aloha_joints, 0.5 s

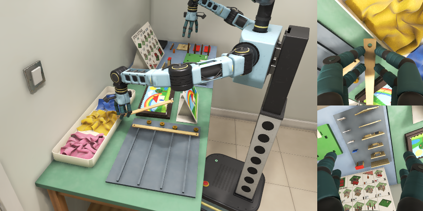R joints 91 48 -66 91 -89 115 134, 496 -252 321, 0 0 -100, 0 100 0, 112, tips 19 -66 131, 19 66 131, -19 66 131, -19 -66 131. L joints 82 56 -96 62 -88 77 -25, 546 442 79, 0 -1 -100, 86 -51 0, 14, tips 19 15 130, 19 -16 131, -19 -15 131, -19 15 131. Torso joints 708. Base. Camera -69 1231 798, 39 -74 -56, -88 -48 2
[1.431, 0.970, -1.672, 1.076, -1.532, 1.343, -0.434, 0.12, 0.019, 0.015, 0.130, 0.019, -0.016, 0.131, -0.019, -0.015, 0.131, -0.019, 0.015, 0.131, 1.595, 0.834, -1.149, 1.586, -1.548, 2.009, 2.331, 1.00, 0.019, -0.066, 0.131, 0.019, 0.066, 0.131, -0.019, 0.066, 0.131, -0.019, -0.066, 0.131, 0.708, 0.000, 0.000, 0.000]

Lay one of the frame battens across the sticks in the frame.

[1.461, 0.901, -1.724, 1.228, -1.548, 1.314, 0.390, 0.00, 0.019, 0.001, 0.124, 0.019, 0.007, 0.119, -0.019, 0.009, 0.119, -0.019, -0.009, 0.119, 1.597, 0.832, -1.148, 1.583, -1.547, 2.011, 2.331, 1.00, 0.019, -0.066, 0.131, 0.019, 0.066, 0.131, -0.019, 0.066, 0.131, -0.019, -0.066, 0.131, 0.707, 0.000, 0.000, 0.000]
